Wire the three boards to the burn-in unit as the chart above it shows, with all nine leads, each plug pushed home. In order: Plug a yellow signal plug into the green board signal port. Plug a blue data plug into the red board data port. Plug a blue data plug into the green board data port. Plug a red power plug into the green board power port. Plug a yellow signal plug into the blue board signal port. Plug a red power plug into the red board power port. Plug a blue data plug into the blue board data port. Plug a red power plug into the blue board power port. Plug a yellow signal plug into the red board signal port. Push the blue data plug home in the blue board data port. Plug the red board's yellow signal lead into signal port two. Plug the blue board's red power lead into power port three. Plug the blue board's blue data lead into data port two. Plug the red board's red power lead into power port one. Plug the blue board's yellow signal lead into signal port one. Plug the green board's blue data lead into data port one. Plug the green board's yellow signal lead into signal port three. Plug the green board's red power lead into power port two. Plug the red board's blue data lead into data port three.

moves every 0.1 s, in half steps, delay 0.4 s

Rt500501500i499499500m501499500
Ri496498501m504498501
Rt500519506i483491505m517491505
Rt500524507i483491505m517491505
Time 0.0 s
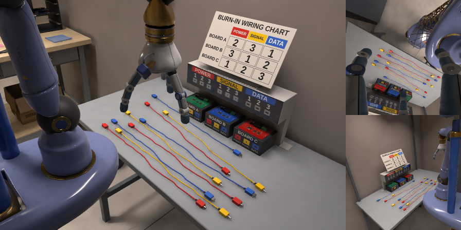C532 R493577392500600501431499573142t500418647i571541647m429541647e413518404

Rt500524506i483490504m517490504
Rt500528501i483490502m517490502
Rt500532497i483490501m517490501
Rt500531495i483490500m517490500
Rt500530490i484490498m516490498
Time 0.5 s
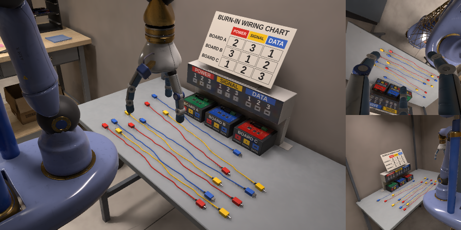C532 R493577392500600501431499573111t500438653i556533651m444533651e413518404

Rt500528487i487492498m513492498
Rt500526484i490494497m510494497
Rt500523482i493496497m507496497
Rt500520480i495497497m505497497
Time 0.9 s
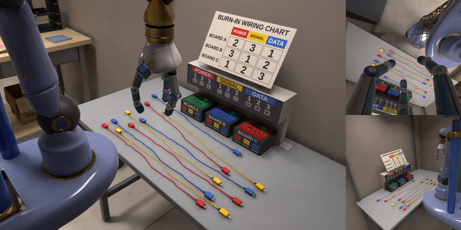C532 R493577392500600501431499573048t500481649i533519652m467519652e413518404

Rt500517482i496498497m504498497
Rt500514479 B499497500
Rt500510486 B495489500
Rt500505491 B491479499
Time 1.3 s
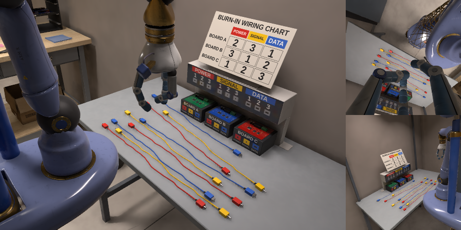C532 R493577392500600501431499573027t500513626i522513649m478513649e413518404

Rt500502494 B488472499
B487470499
Rt500500496 B488471499
Rt500500498 B490477499
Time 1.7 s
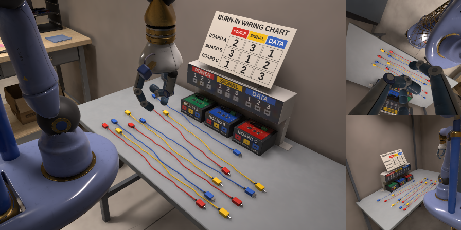C532 R494577390500600500431500573033t500527607i520511647m480511647e414518402

B494486499
Rt500500501
hold
hold
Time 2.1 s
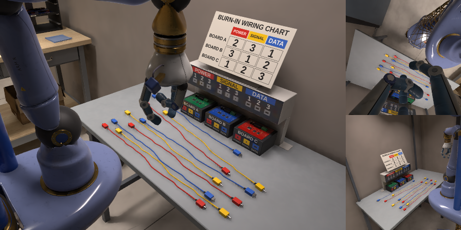C532 R499577376500600501432499573033t500528601i520511647m480511647e418518390

hold
hold
hold
hold
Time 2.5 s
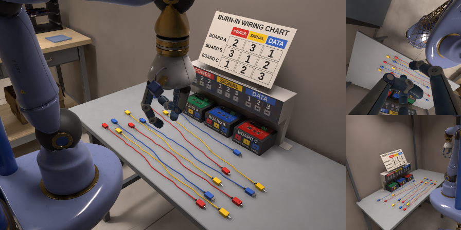C532 R499577374500600501432499573033t500528602i520511647m480511646e420518386

hold
hold
hold
R500506500e500506500
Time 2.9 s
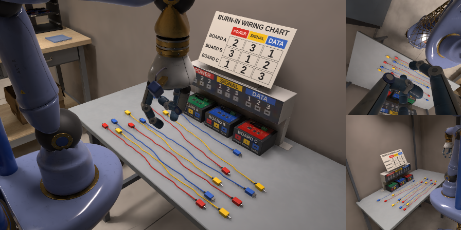C532 R499577374500600501432499573033t500528602i520511647m480511646e420518386

R500516500e500516500
R500528500e500530500
R500538500e500540500
R500548500e500544500
R500554500e500542500
R500548500e500542500
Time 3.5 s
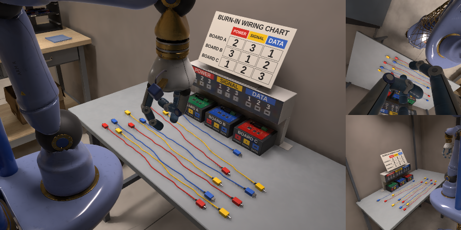C532 R499579374500600501432499573033t500528602i520511646m480511646e420519386

R500542500e500542500
R500540500e500542500
R500542500e500542500
R500542500e500542500
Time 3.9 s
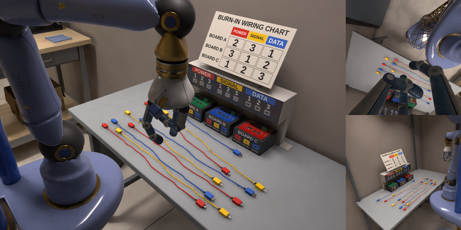C532 R499590374499600501432499573033t500528602i520511647m480511646e420530386

R500540500e500542500
R500540500e500542500
R500540500e500542500
R500542500e500542500
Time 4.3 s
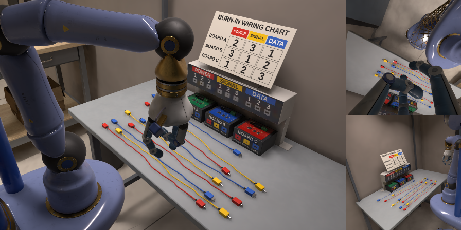C532 R499598374500600501432499573033t500528602i520511647m480511646e420537386

R500542500e500542500
R500540500e500542500
R500540500e500542500
R500540500e500542500
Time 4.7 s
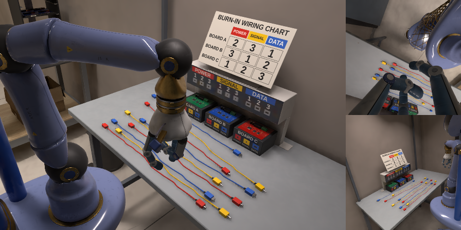C532 R499607374500600501432499573033t500528602i520511647m480511646e419546386

R500534500e500542500
R500524500e500536500
Re500520500
hold
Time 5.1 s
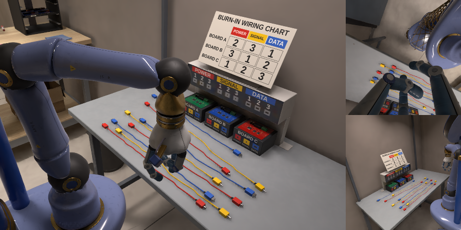C532 R499617374500600501432499573033t500528602i520511647m480511646e419558386

hold
hold
hold
R500502515
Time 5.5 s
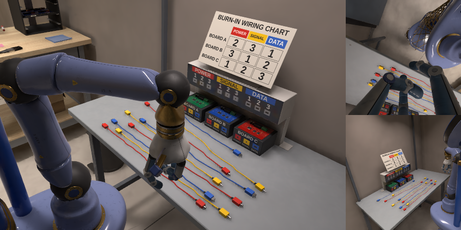C532 R499621374500600501432499573033t500528602i520511646m480511646e419563386

R501506533501500503500
R502508562505500504500
R502512586508500506500
R500514600508500506500
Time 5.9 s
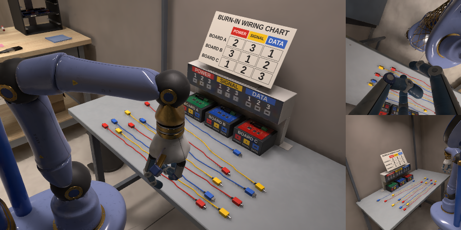C532 R499621374500600501432499573033t500528602i520511647m480511646e419562386

R501514605508500506500
R501514609508500508500
R500514611509500508500
R501514609510500507500
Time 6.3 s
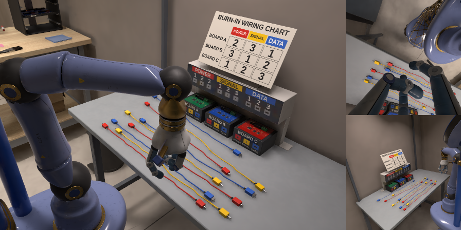C532 R499623386497600503432496573033t500528602i520511647m480511646e420562387

R501514609510500507500
R502514607510500507500
R502514607510500507500
R499514608510500507500
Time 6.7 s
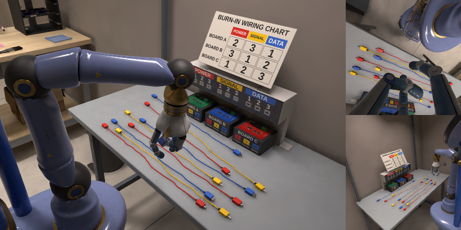C532 R499626409492599508432489573033t500528602i520512647m480511646e425562390

R500514611510500507500
R501514609510500507500
R502514607510500507500
R502514607510500507500
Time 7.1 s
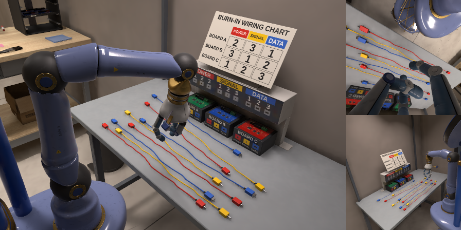C532 R499629432487598513433481572033t500528602i520512646m480511646e432561395

R503514610510500507500
R501514609510500507500
R502514607510502507500
R501514609510502507500
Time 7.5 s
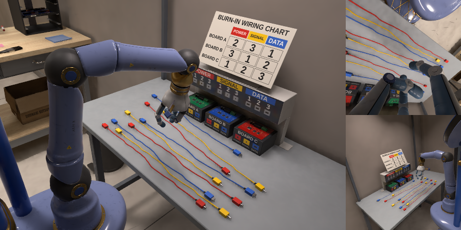C532 R499632455482597518434474570034t500528602i520512646m480511646e440562404

R501514609510500507500
R501514609510500507500
R503516610510500507500
R502524607510500507500
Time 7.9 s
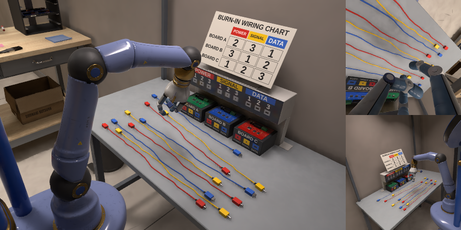C532 R499635481476594524436466569033t500528602i520512646m480511646e451567418

R501534603510502507500
R500548596510502507500
R500562585510500507500
R501572572511500505500
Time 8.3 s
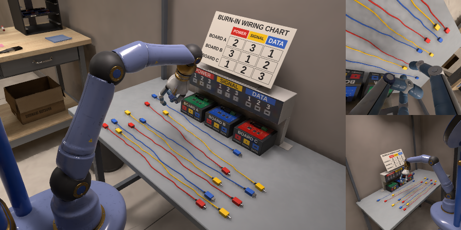C532 R499638505471591529438459566034t500528602i520512646m480511647e460575432

R503572560509502504500
R503556545507502503500
R502544531506500502500
R502528520
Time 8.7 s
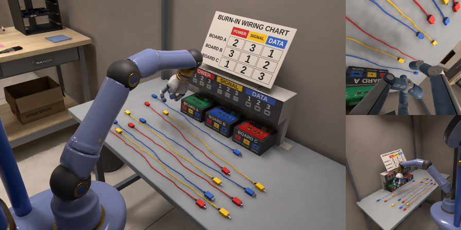C532 R499649524466588534440452564033t500528602i520512646m480511646e467586443

R501518513504502502500
R501510507
hold
hold
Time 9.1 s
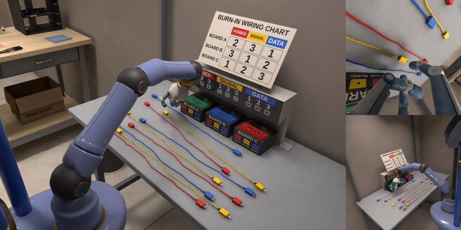C532 R499660533464585537441448562034t500528602i520512647m480511647e471592448

hold
hold
hold
hold
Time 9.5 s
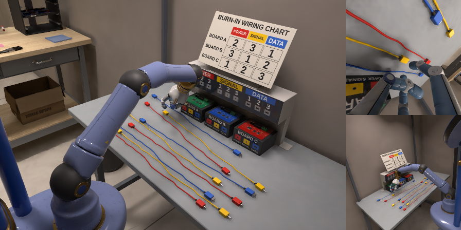C532 R499662534464585539442447562034t500528602i520512647m480511646e471593448

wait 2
R494510499500506500500
R488520497500514500500
R487530494500518500500
R489536495500516500500
R493532497500510500500
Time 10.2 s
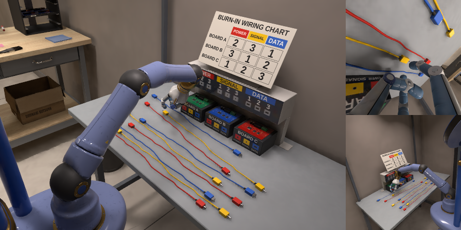C532 R499662534464585539442447562033t500528602i520512647m480511646e471593448

R496520498
R498508499
hold
R500500500
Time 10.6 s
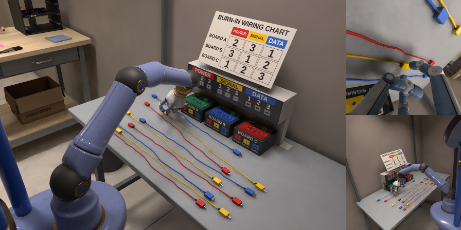C532 R497668534468585543450447568034t500528602i520512647m480512646e469590446

hold
Ri493496500m507496500
Ri486492493m514492493
Ri486492493m514492493
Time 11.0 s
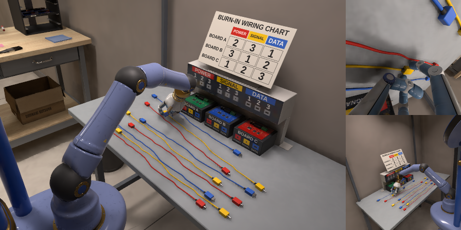C532 R496671534469585543451447569034t500528602i520512647m480512647e469589447

Ri486492492m514492492
Ri484495491m516495491
Ri484498492m516498492
hold
hold
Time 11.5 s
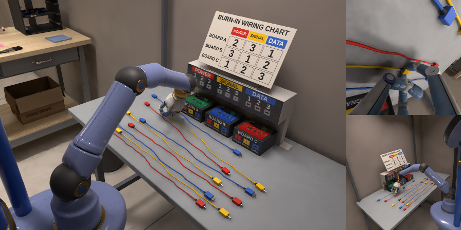C532 R496671534469585543451447569024t500528602i515505644m485505644e469590447

Rt500500498
hold
hold
R501492498
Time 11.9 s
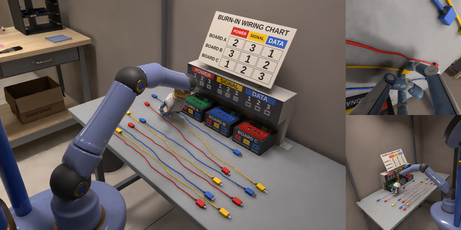C532 R496671534469585543451447569022t500528601i514504644m486504644e469590447

R502480496500502500500e489490500
R504464491500512500500
R506452485501522498500
R508450482501532498500
R508456482500536500500
R506462481500538500500
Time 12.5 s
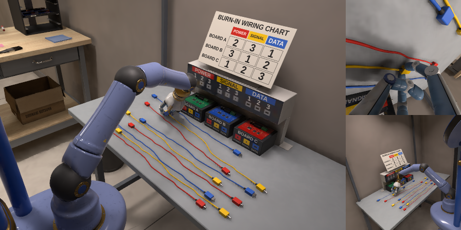C532 R496668533469585544452447570023t500528600i514504644m486504644e467587446

R508468477500538500500
R507474475500538500500
R506480472498538499500
R505486467498538499500
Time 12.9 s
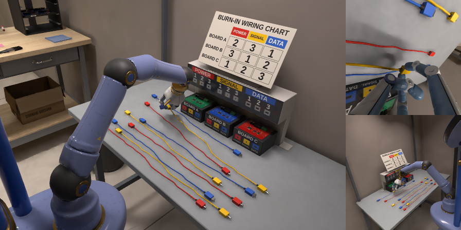C532 R498660530479585549466447578022t500528600i514504644m486504644e462580441

R506492466501538498500
R507500464501538498500
R506504466500536500500
R510508472500538500500
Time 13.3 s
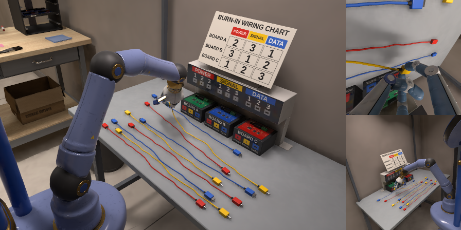C532 R500654525494585553490447584022t500528600i514504644m486504644e454573434

R511512479500538500500
R513516490500538500500
R515518500498538499500
R518520510499538497500
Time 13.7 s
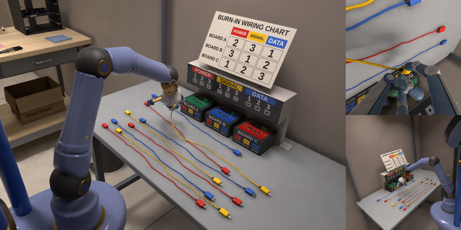C532 R502654517509584553513446583022t500528600i514504644m486504644e447569428

R516522518501538498500
R517524521501536498500
R517524521500532500500
R514518517501526498500
